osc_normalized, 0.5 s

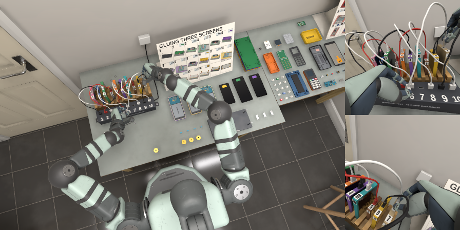R 689 15 194, 2 45 -89, 100 0 2, 2, tips 13 29 105, 13 49 105, 6 38 53, -8 36 47. L 557 148 128, 31 -54 -79, -87 -50 0, 5, tips 12 -27 105, 13 -51 105, 6 -38 52, -8 -36 47. Base. Camera 183 36 1253, 25 -10 -96, -28 -96 2

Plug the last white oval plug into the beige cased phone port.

[0.000, -0.001, -0.022, 0.024, -0.038, 0.001, 1.00, 0.008, 0.004, -0.004, 0.000, 0.000, 0.000, 0.000, 0.000, 0.000, 0.000, 0.000, 0.000, 0.000, 0.000, 0.000, 0.000, 0.000, 0.000, 1.00, 0.000, 0.000, 0.000, 0.000, 0.000, 0.000, 0.000, 0.000, 0.000, 0.000, 0.000, 0.000, 0.000, 0.000, 0.000]
